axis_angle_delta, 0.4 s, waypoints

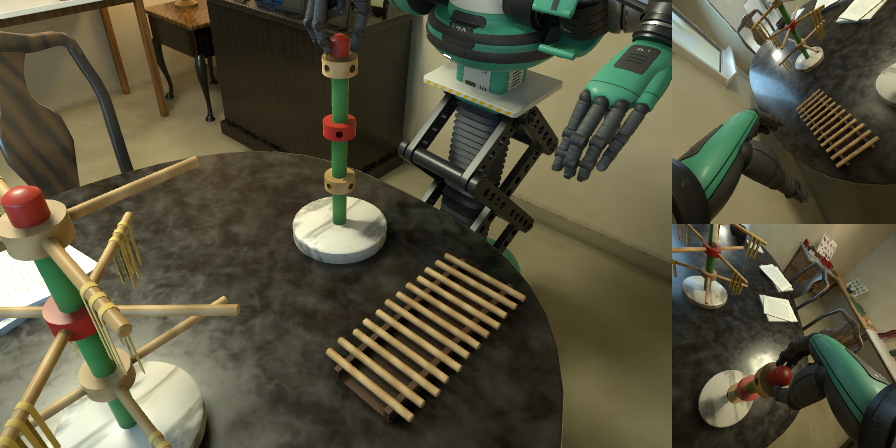R 525 74 384, 1 -1 -100, 88 -48 1, 27, tips 13 24 125, 24 66 125, 6 66 125, -10 39 60, -22 39 53. L 411 445 313, 0 0 -100, -100 0 0, 96, tips 15 12 123, 21 -106 124, 4 -106 125, -13 -107 122, -28 -104 102. Base. Camera 1019 674 627, -50 -61 -61, -78 63 0

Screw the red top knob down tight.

right position: 0.0 -0.1 0.0; rotation: -0.01 0.01 1.00 41.1; gripper: 3.6; thumb: 0.2 -0.4 -0.1; index: 0.0 0.6 0.0; middle: 0.0 0.6 -0.1; ring: 0.0 0.0 0.2; little: 0.1 -0.1 0.2
left position: 0.0 -0.1 0.0
base: 0.0 0.0 0.0
